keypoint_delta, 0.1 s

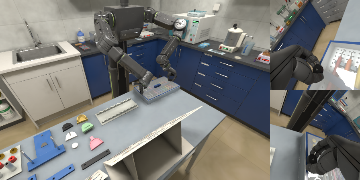R 48 592 776, 0 100 0, -5 0 100, 22, tips 13 20 105, 20 54 106, 5 54 106, -8 34 56, -18 32 50. L 304 592 941, 0 100 -1, -100 0 -4, 20, tips 13 -21 105, 20 -54 106, 6 -55 106, -8 -34 55, -18 -33 50. Base. Camera 647, 0 60 80, 100 0 0

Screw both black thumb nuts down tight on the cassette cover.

R500502499495500518504499484t501521494i499493498m500493497r500500497l500500498 L500502499516499505482499497t502475491i498511496m499512495r500500497l501500498 B500500500
